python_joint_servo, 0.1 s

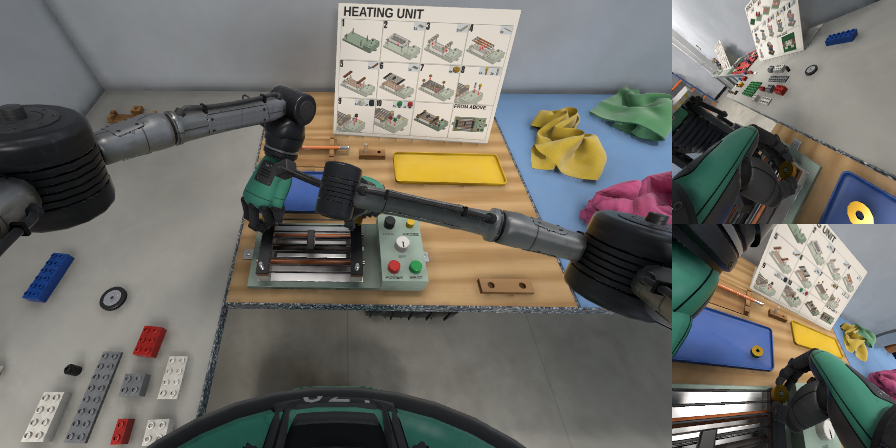R joints 55 24 -80 102 19 -99 101, 458 -41 865, 0 0 -100, 87 -49 0, 21, tips 15 28 124, 24 64 125, 6 64 124, -10 40 66, -21 39 59. L joints 78 16 -97 59 92 -109 -164, 462 136 865, 0 0 -100, 87 -49 0, 20, tips 16 -29 124, 24 -63 125, 6 -64 125, -11 -40 65, -21 -39 59. Torso joints 317. Base. Head 0 52. Camera 99 0 1362, 57 0 -82, 0 -100 0
right.servo_j([0.965, 0.419, -1.391, 1.781, 0.331, -1.727, 1.758])
right.gripper.move(0.021)
right.move_thumb(0.015, 0.028, 0.124)
right.move_index(0.024, 0.064, 0.125)
right.move_middle(0.006, 0.064, 0.124)
right.move_ring(-0.010, 0.040, 0.066)
right.move_little(-0.021, 0.039, 0.059)
left.servo_j([1.357, 0.275, -1.687, 1.028, 1.613, -1.900, -2.865])
left.gripper.move(0.020)
left.move_thumb(0.016, -0.029, 0.124)
left.move_index(0.024, -0.063, 0.125)
left.move_middle(0.006, -0.064, 0.125)
left.move_ring(-0.011, -0.040, 0.065)
left.move_little(-0.021, -0.039, 0.059)
torso.move(0.317)
base.move(0.000, 0.000, 0.000)
head.move(-0.001, 0.909)

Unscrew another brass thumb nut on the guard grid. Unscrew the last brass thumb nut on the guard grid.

right.servo_j([1.002, 0.537, -1.442, 1.870, 0.359, -1.503, 1.542])
right.gripper.move(0.003)
right.move_thumb(0.018, 0.058, 0.112)
right.move_index(0.022, 0.051, 0.120)
right.move_middle(0.005, 0.053, 0.119)
right.move_ring(-0.010, 0.040, 0.063)
right.move_little(-0.021, 0.039, 0.057)
left.servo_j([1.321, 0.302, -1.608, 0.969, 1.703, -1.874, -2.640])
left.gripper.move(0.002)
left.move_thumb(0.019, -0.058, 0.113)
left.move_index(0.022, -0.049, 0.121)
left.move_middle(0.005, -0.049, 0.119)
left.move_ring(-0.010, -0.040, 0.064)
left.move_little(-0.020, -0.039, 0.056)
